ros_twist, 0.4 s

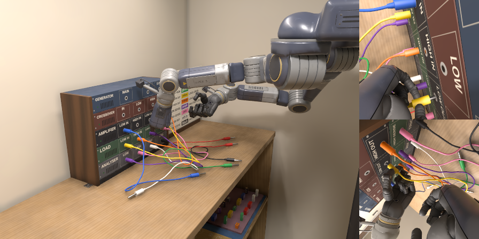R 531 12 1050, 2 91 41, 16 40 -90, 12, tips 17 28 107, 17 66 108, 7 44 74, -10 41 66, -21 39 59. L 649 96 969, 62 -64 -46, 8 -53 84, 1, tips 17 -35 106, 18 -58 108, 7 -45 63, -10 -43 55, -22 -41 51. Base. Camera -133 907 1311, 61 -74 -28, -78 -63 -1

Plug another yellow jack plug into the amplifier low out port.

right_twist: {linear: {x: 0.000, y: 0.000, z: 0.000}, angular: {x: 0.00, y: 0.00, z: 0.00}}
right_gripper: {position: 0.013}
right_thumb: {thumb_x: 0.000, thumb_y: 0.000, thumb_z: 0.000}
right_index: {index_x: 0.000, index_y: 0.000, index_z: 0.000}
right_middle: {middle_x: 0.000, middle_y: 0.000, middle_z: 0.000}
right_ring: {ring_x: 0.000, ring_y: 0.000, ring_z: 0.000}
right_little: {little_x: 0.000, little_y: 0.000, little_z: 0.000}
left_twist: {linear: {x: 0.036, y: 0.006, z: 0.000}, angular: {x: 0.01, y: 0.00, z: 0.00}}
left_gripper: {position: 0.000}
left_thumb: {thumb_x: 0.000, thumb_y: 0.000, thumb_z: 0.000}
left_index: {index_x: 0.000, index_y: 0.000, index_z: 0.000}
left_middle: {middle_x: 0.000, middle_y: 0.000, middle_z: 0.000}
left_ring: {ring_x: 0.000, ring_y: 0.000, ring_z: 0.000}
left_little: {little_x: 0.000, little_y: 0.000, little_z: 0.000}
cmd_vel: {linear: {x: 0.000, y: 0.000}, angular: {z: 0.000}}
